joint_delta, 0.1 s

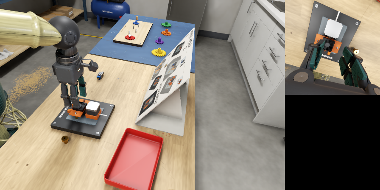R joints 136 13 61 100 134 72 51, 641 109 120, 0 -1 -100, 28 -96 1, 49. Torso joints 423. Camera 1025 -255 573, -26 71 -65, 91 41 8

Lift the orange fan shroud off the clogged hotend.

R503486496497508491537500
